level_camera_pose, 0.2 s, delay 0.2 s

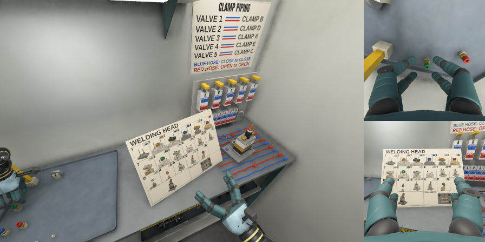R 114 455 206, -51 -7 86, 86 0 51, 112, tips 19 -66 131, 19 66 131, -19 66 131, -19 -66 131. L -654 552 205, -21 97 -16, 63 1 -78, 32, tips 19 24 131, 19 -24 131, -19 -24 131, -19 24 131. Base. Camera 1467, 0 62 78, 100 0 0
R528614301449493586586500551112t500500500i500500500m500500500r500500500 L337638301479597484563501422032t500500500i500500500m500500500r500500500 B500500500

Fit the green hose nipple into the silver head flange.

L337640300479597484563501422029t500499500i500501500m500502500r500498500
